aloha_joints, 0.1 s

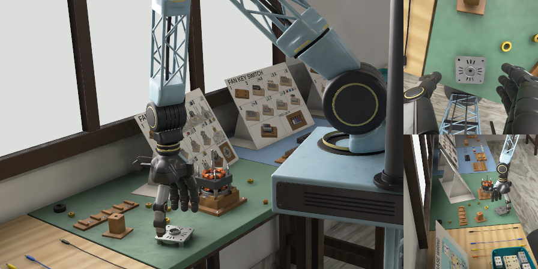R joints -11 38 -14 131 37 15 49, 535 -14 872, 0 0 -100, 7 -100 0, 130, tips 0 -79 176, 30 75 178, 0 75 179, -30 76 178. Torso joints 580. Base. Camera -184 1257 1524, 42 -86 -29, -90 -42 -6
[-0.185, 0.667, -0.244, 2.283, 0.652, 0.254, 0.858, 0.85, 0.000, -0.079, 0.176, 0.030, 0.075, 0.178, 0.000, 0.075, 0.179, -0.030, 0.076, 0.178, 0.580, 0.000, 0.000, 0.000]

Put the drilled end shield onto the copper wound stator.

[-0.165, 0.685, -0.221, 2.280, 0.663, 0.232, 0.846, 0.76, 0.000, -0.072, 0.176, 0.030, 0.065, 0.178, 0.000, 0.065, 0.178, -0.030, 0.065, 0.178, 0.580, 0.000, 0.000, 0.000]
